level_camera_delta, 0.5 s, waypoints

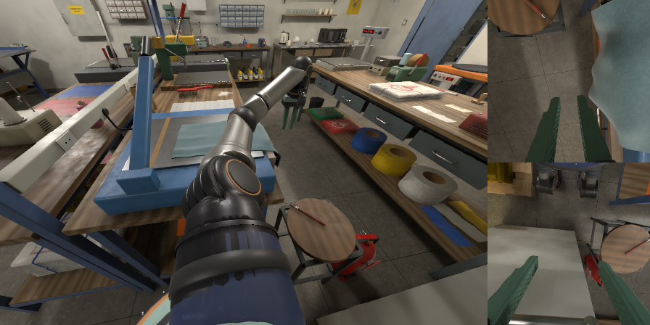R 297 186 -5, 0 100 0, -17 0 99, 80. L 190 358 631, -2 100 7, -99 -1 -11, 21. Camera 1351, 0 67 74, 100 0 0

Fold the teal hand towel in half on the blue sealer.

R500500500 L500490500500500500549
